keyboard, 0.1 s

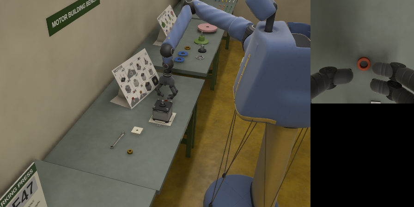R 73 1272 1952, -4 100 1, 95 4 -32, 27, tips 0 -26 159, 15 24 160, -15 24 160. Base. Camera 1319, 0 56 83, 100 0 0

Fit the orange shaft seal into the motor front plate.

> f6
